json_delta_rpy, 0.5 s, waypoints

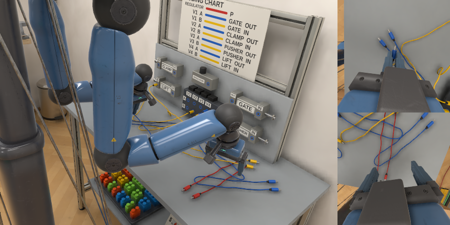R 401 -319 130, 32 12 -94, 35 -94 0, 94. L 403 226 70, -1 34 -94, 100 2 0, 12. Base. Camera -240 -741 702, 59 65 -48, 77 -64 8

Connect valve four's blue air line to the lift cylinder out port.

{"right": {"position": {"x": 0.1, "y": 0.3, "z": 0.3}}, "left": {"position": {"x": 66.4, "y": 48.9, "z": 30.0}, "rotation": {"roll": 0.4, "pitch": -0.2, "yaw": -43.1}, "grip": 0.00}, "base": {"forward": 0.1, "left": -0.2, "turn_left": 0.0}}
